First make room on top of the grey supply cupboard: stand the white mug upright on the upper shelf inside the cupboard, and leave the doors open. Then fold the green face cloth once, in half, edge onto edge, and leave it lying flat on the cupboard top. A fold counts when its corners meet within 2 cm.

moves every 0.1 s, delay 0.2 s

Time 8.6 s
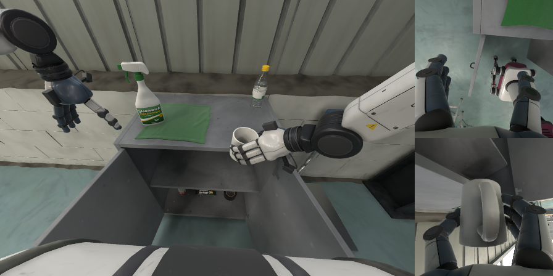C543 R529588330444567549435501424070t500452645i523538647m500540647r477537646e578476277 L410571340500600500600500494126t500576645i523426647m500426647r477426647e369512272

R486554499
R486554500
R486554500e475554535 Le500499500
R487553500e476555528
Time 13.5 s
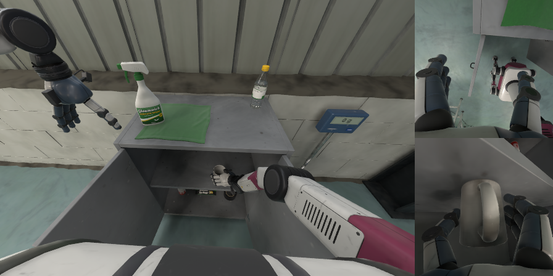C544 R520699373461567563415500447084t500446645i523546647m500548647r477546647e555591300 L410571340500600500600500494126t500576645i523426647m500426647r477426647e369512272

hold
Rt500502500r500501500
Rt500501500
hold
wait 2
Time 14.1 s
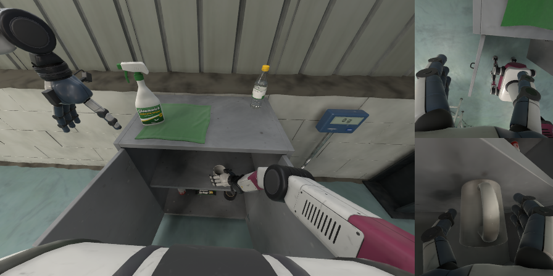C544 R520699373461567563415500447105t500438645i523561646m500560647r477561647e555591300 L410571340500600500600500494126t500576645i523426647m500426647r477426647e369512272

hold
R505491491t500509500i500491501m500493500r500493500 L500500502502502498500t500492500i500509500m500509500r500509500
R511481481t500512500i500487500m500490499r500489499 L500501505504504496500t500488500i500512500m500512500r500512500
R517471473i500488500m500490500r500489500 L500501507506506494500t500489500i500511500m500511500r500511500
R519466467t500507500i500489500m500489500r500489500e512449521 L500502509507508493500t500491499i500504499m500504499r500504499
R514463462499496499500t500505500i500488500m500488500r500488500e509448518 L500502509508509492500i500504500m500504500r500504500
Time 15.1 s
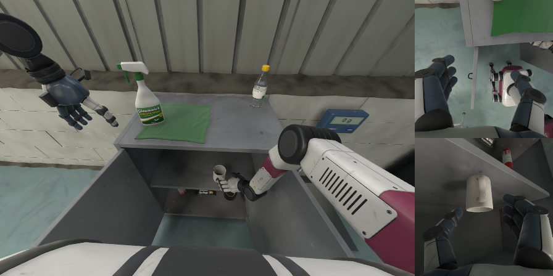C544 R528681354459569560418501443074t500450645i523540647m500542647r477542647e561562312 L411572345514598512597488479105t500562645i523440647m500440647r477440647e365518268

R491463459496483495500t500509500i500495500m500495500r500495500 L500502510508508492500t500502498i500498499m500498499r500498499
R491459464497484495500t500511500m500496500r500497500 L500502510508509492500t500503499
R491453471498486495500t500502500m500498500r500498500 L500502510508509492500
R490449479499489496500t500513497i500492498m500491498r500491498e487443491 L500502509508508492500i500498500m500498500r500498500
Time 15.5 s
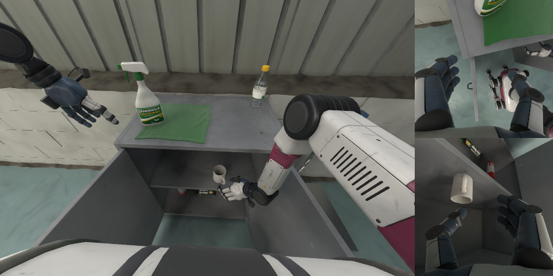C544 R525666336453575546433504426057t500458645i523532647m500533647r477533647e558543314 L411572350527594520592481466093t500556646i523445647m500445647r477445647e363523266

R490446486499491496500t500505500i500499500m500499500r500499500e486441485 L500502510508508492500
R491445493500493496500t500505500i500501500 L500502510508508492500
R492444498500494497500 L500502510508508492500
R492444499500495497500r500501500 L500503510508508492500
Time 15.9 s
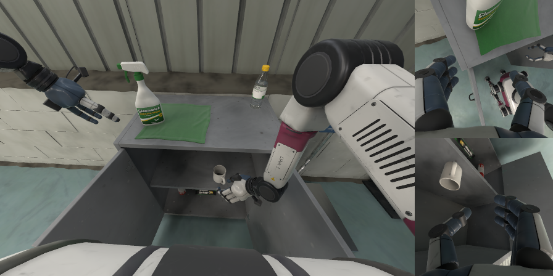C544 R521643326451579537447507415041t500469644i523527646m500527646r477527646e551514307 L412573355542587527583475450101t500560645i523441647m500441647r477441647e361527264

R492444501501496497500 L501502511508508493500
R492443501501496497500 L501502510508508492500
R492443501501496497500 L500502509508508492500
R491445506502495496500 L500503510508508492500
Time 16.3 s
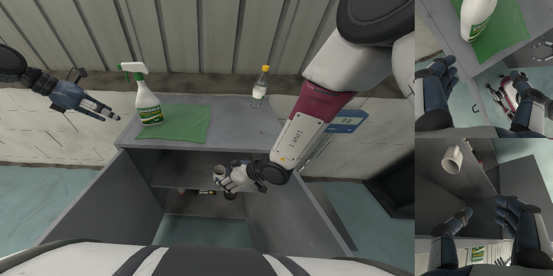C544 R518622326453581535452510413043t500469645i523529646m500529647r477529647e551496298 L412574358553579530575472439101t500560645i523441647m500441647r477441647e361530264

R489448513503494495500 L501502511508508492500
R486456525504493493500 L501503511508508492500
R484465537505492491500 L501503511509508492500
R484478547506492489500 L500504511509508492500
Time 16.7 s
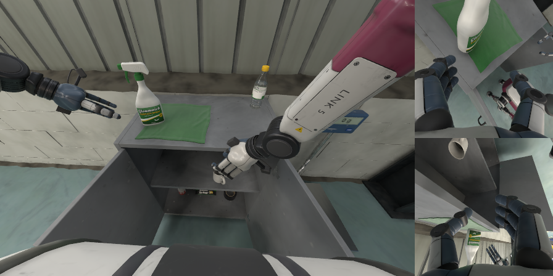C543 R514599329456583535459516410043t500469645i523529646m500529647r477529646e559478283 L413574363566569531563472428101t500560645i523441647m500441647r477441647e361532267

R484489552507492488500 L500505512508508492500
R484496553507492488500 L501505512508507493500
R484499554507492489500 L501505512509507493500
R484501554507492489500 L501506512509507492500
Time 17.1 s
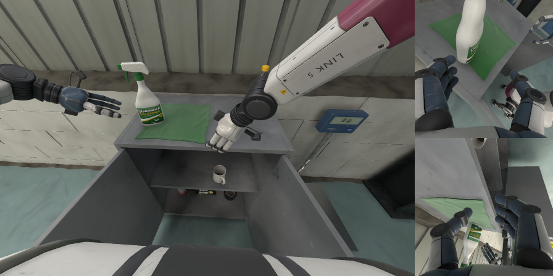C544 R508589347465586537474529408043t500469645i523529646m500529647r477529646e567482286 L413576367577557530551475418101t500560645i523441647m500441647r477441647e363535271

R483501554508492488500 L501508513510507492500
R483501554508492488500 L500510514510506492500
R483501553508492489500 L500510514510505492500
R483502553508492489500 L501511515511504492500
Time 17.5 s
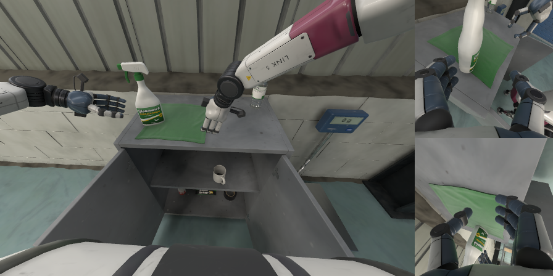C544 R501588372476587542493542409043t500469645i523529646m500529647r477529646e561498300 L414578373586543528538483409101t500560645i523441647m500441647r477441647e367540280

R483502553508492488500 L501513516511503493500
R484504548508492489500 L500513515510502494500
R486506539507493492500 L501511512508502494500
R491511524505496495500 L501508509506502496500
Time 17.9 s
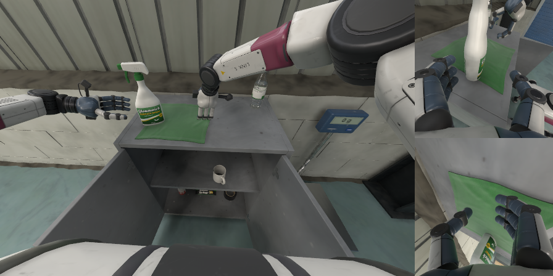C544 R495589392484587547508549413043t500469645i523529646m500529647r477529646e552511307 L414582379591530528532492406101t500560645i523441647m500441647r477441647e371545286

R495515510 L501506506505501497500
R497512503 L500503503
R498505500
hold
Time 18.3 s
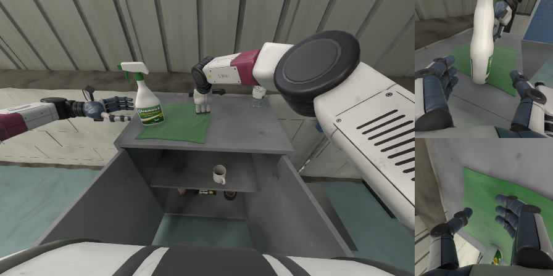C544 R492593403488585551518553417043t500469645i523529646m500529647r477529646e543526310 L414586383594521528529500404101t500560645i523441647m500441647r477441647e377552292

L500501500
hold
R499501500 L505501503500501500500
R500503500 L513502509500504500500
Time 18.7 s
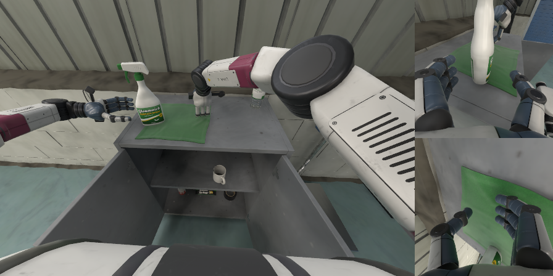C544 R492594404488585552518553417043t500469645i523529646m500529647r477529646e543526310 L414586383594521528529500404101t500560645i523441647m500441647r477441647e377552292

R500505500 L522505513500504500500
R501507501 L530507513500503500500
R500506500 L531507510500502500500
R500505500 L529506508
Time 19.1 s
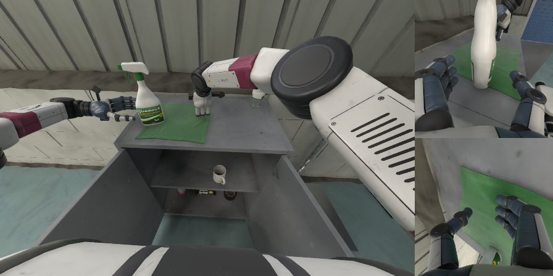C544 R492595404488585552518553417043t500469645i523529646m500529647r477529646e543526310 L419587386595521525525500403101t500560645i523441647m500441647r477441647e382553298

R500505501 L524505507
R500504501 L518504505
R500502500 L511503502
L505501501
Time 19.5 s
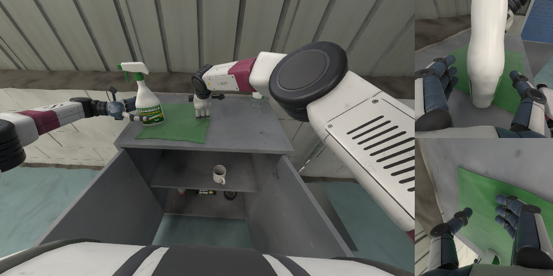C544 R492597404488585552518553417043t500469645i523529646m500529647r477529646e542528310 L431590390595521523523500403101t500560645i523441647m500441647r477441647e387554301

hold
hold
hold
Lt500490500i500508500m500508500r500508500
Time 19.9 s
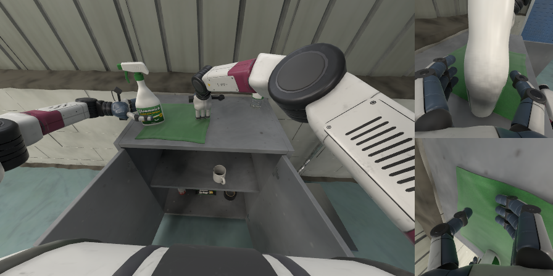C544 R492598404488585552518553417043t500469645i523529646m500529647r477529646e542528310 L434590391595521523524500403101t500560645i523441647m500441647r477441647e388554302

Lt500487500i500512500m500512500r500512500
Li500512500m500512500r500512500
Li500512500m500512500r500512500
Li500512500m500512500r500512500
Lt500497500i500512500m500512500r500512500
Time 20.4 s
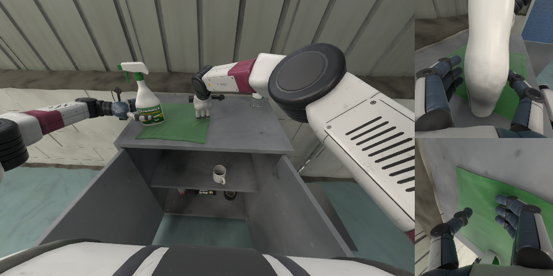C544 R492598404488585552518553417043t500469645i523529646m500529647r477529646e542528310 L434590391595521523524500403079t500549645i523452647m500452647r477452647e387554302

Lt500494500i500512500m500512500r500512500
Lt500491500i500511500m500511500r500511500
Lt500490500i500501500m500501500r500500499
Lt500489500i500498500m500498500r500498500
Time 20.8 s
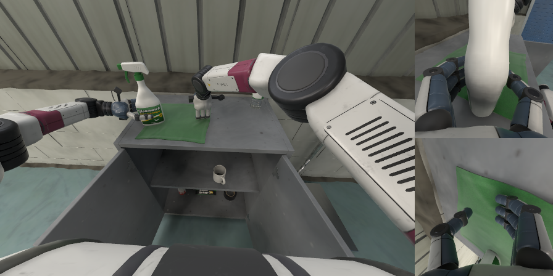C544 R492598404488585552518553417043t500469645i523529646m500529647r477529646e542528310 L434590391595521523524500403060t500544645i523467647m500467647r477466647e388554302

Lt500496500i500500499m500501500r500501500
Lt500491498i500509499m500511498r500511499
Lt500479494i500518496m500520496r500519496
Lt500468489i500521495m500523494r500523494
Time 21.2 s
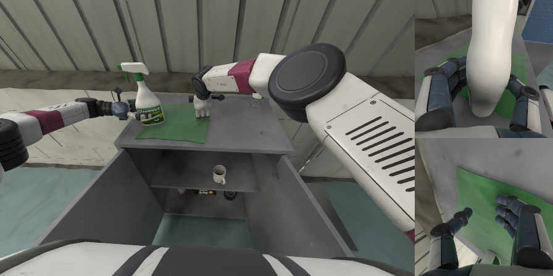C544 R492598404488585552518553417043t500469645i523529646m500529647r477529646e542528310 L434590391595521523524500403054t500538646i523466647m500466647r477465647e387554302

L500499499i500518495m500520494r500520494
L500495499t500466488i500519495m500521494r500522494
L500492500
L500488500
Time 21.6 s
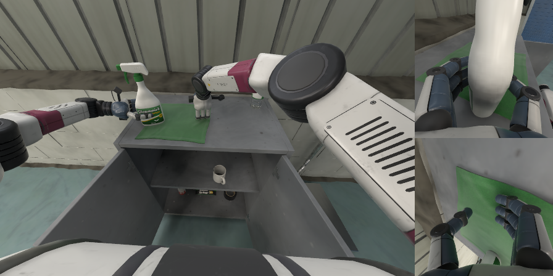C544 R492598404488585552518553417043t500469645i523529646m500529647r477529646e542528310 L434590391595521523524500403050t500537645i523470646m500470646r477469646e387554302

L500488500
L500492499
L500496499
hold
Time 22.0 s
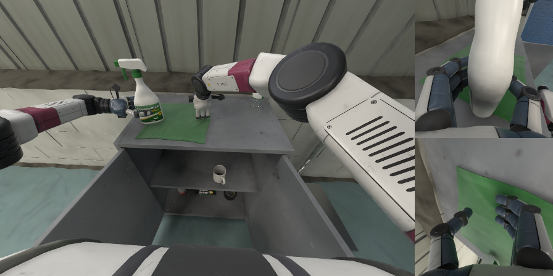C544 R492598404488585552518553417043t500469645i523529646m500529647r477529646e542528310 L434587391595521523524500403050t500537644i523470646m500470646r477469646e386552301

hold
hold
hold
R500501500
R500502500
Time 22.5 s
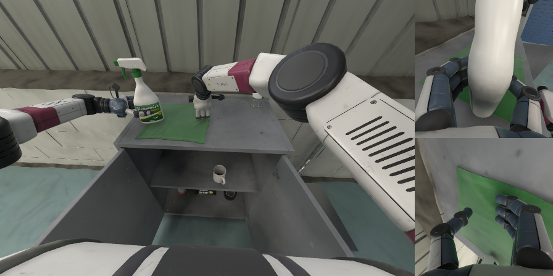C544 R492598404488585552518553417043t500469645i523529646m500529647r477529646e542528310 L434587391595521523524500403050t500537644i523470646m500470646r477469646e386552301

R500503500
R500503500
R500502501
R500502501
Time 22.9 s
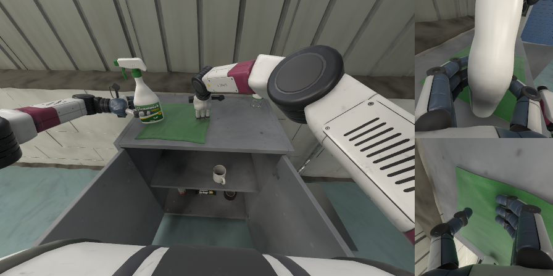C544 R492599404488585552518553417043t500469645i523529646m500529647r477529646e542529310 L434587391595521523524500403050t500537644i523470646m500470646r477469646e386552301

R502503501
R507503502
R515502503m500501500
R524502504
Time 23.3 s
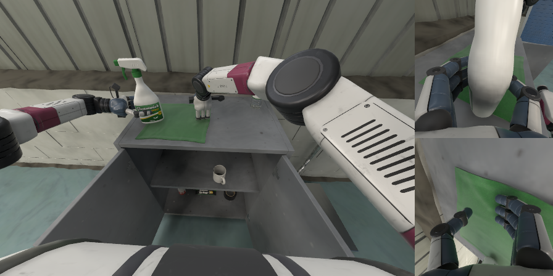C544 R493599405488585552518553417042t500469645i523528646m500528647r477529646e543530311 L434587391595521523524500403050t500537644i523470646m500470646r477469646e386552301

R529502504i500502501r500502501
R531502505
R531503505i500503501m500503500 L500498500
R531503505
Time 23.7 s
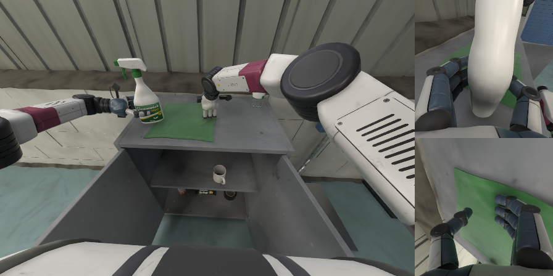C544 R502600406488585552518553417041t500469645i523528646m500528646r477528646e548528311 L434587391595521523524500403050t500537644i523470646m500470646r477469646e386552301

R531503505i500504501m500504501r500503501
R532503505m500504501r500504501
R531503505i500505501
R528504504m500504501r500504501
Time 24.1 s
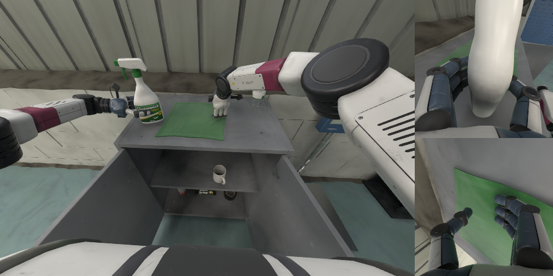C544 R514600408488585552518553417042t500469645i523528646m500528646r477528646e557527312 L434587391595521523524500403050t500537644i523470646m500470646r477469646e386552301

R524504503i500505501
R520504503i500506501m500505501r500505501
R514504502
R507504501i500506501
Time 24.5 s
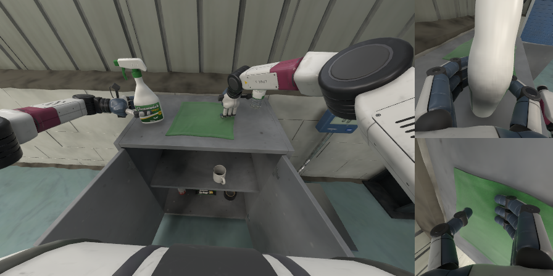C544 R524600410488585552518553417042t500469645i523528646m500528646r477528647e565527312 L434587391595521523524500403050t500537644i523470646m500470646r477469646e386552301

Ri500506501r500505501
Ri500506501
Ri500506501m500505501r500505500
R502503500i500507501 L500499500
R502495500r500506500 L500504500
R502487500r500505501 L500509500
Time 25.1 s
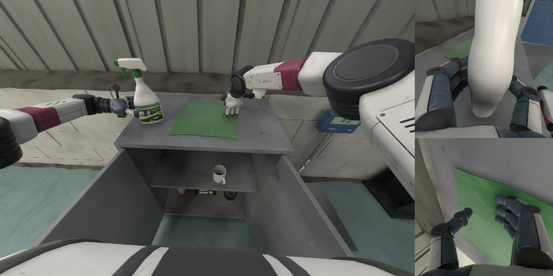C544 R527599410488585552518553417043t500469645i523529646m500529646r477529646e567527312 L434587391595521523524500403050t500537644i523470646m500470646r477469646e386552301

R501483500m500504501r500503501 L501510500
R500484499i500498500m500498500r500498500 L500507500
R499490499i500495500m500497500r500496500 L500504499
Ri500495499m500496499
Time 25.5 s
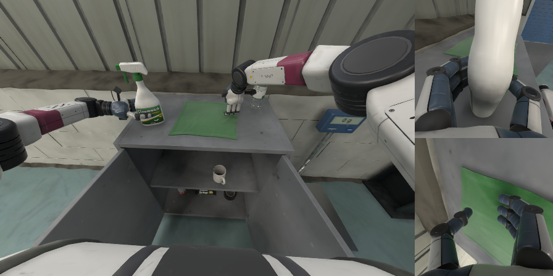C544 R527594410488585552518553417047t500469645i523535647m500534647r477534647e568524311 L434591391595521523524500403050t500537644i523470646m500470646r477469646e388555302

R500500500
hold
hold
L500498500
hold
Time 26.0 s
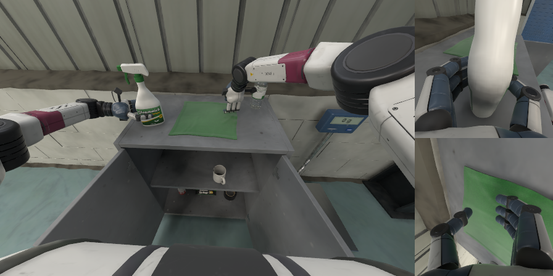C544 R527593410488585552518553417043t500469645i523530646m500530646r477530647e568523311 L434591391595521523524500403050t500537644i523470646m500470646r477469646e388555302

hold
hold
L500498499500500500500
hold
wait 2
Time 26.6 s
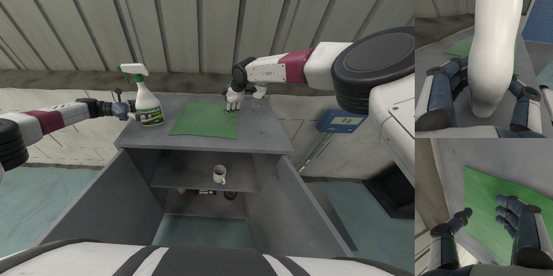C544 R527593410488585552518553417043t500469645i523530646m500530646r477530647e568523311 L435591391595521523524500403050t500537644i523470646m500470646r477469646e388554302

L500500500t500476494i500514497m500516496r500515496
Lt500493499i500504499m500505499r500505499
Lt500501500i500499500m500499500r500499500
Lt500502500i500498500m500498500r500498500
Lt500503500i500497500m500496500r500496500
Lt500504500i500495500m500495500r500495500
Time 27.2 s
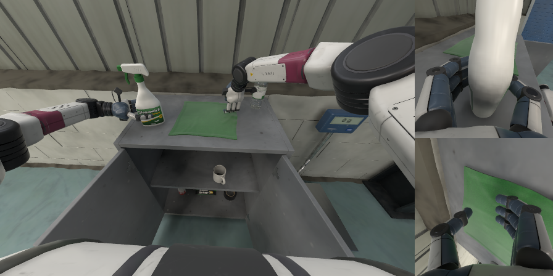C544 R527593410488585552518553417043t500469645i523530646m500530646r477530647e568523311 L434591391595521523524500403053t500539644i523470646m500469647r477468646e388555302

Lt500512500i500483500m500484500r500486500
Lt500509500i500485500m500487500
Lt500505500i500490500
hold
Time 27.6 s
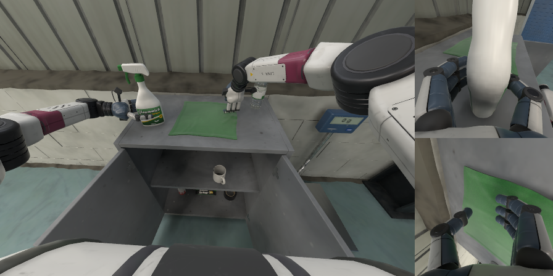C544 R527593410488585552518553417043t500469645i523530646m500530646r477530647e568524311 L434591391595521523524500403063t500543645i523463647m500463647r477462647e388555302

L498500499
L490498497
L480497495
L471495493
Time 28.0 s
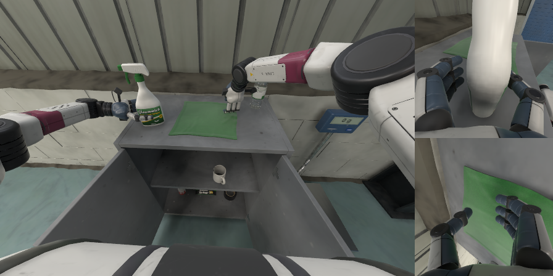C544 R527593410488585552518553417043t500469645i523530646m500530646r477530647e568524311 L434591391595521523524500403078t500549645i523453647m500453647r477453646e388555302

L468494492
L469493493
L474494494
L486496496
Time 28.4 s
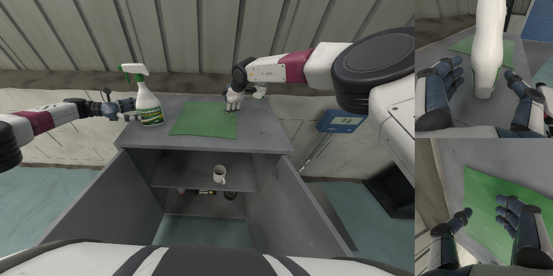C544 R527593410488585552518553417043t500469645i523530646m500530646r477530647e568523311 L422589388595521523524500403078t500549645i523453647m500453647r477453646e385554300

hold
L500500500
hold
L500500500t500498500i500501500m500501500r500501500
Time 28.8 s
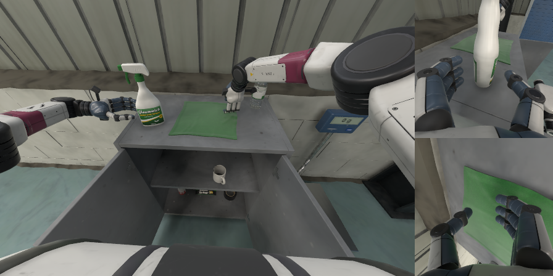C544 R527593410488585552518553417043t500469645i523530646m500530646r477530647e568523311 L417588386595521523524500403078t500549645i523453647m500453647r477453646e385554300

R500500496500495498500 L499499495500500501500t500490500i500509500m500509500r500509500
R500499491500489495500 L496499488500500503500t500487500i500512500m500512500r500512500
R501498485499482493500 L493498480500500505500t500488500i500512500m500512500r500512500
R501498480499475491500 L492497473501500507500t500489500i500511500m500511500r500511500
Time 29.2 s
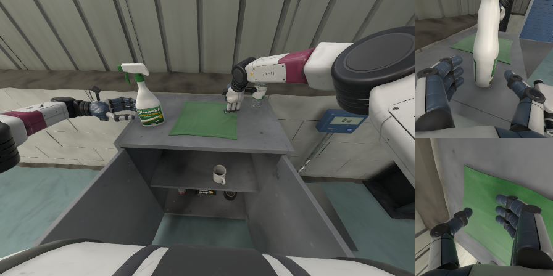C544 R527593410488585552521553418043t500469645i523530646m500530646r477530647e568523311 L417588386595522523524500403074t500547645i523455647m500455647r477455646e384554299

R501498477499472489500 L493497470501501508500t500491499i500505499m500505499r500505499
R500497477499471489500 L493497468500501509500t500497500i500503500m500503500r500503500
R500497477499471489500 L498497470499501511500t500493499i500504500m500504500r500504500
R500498477499471489500 L507498472499502515500t500483496i500510499m500510499r500510499
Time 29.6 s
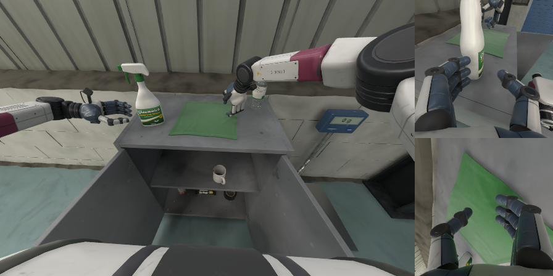C544 R527592401482587545557546432043t500469645i523530646m500530646r477530647e577520309 L413587374592531523523503403047t500533644i523469646m500468646r477468646e369545283

R500498477499471489500 L516498478499503517500t500496500i500502500m500502500r500502500
R500498477498472489500 L522499484500503517500t500503501i500499500m500499500
R500498477498472489500 L526499489500503517500e498489495
R500498477499471489500 L530499493499504517500
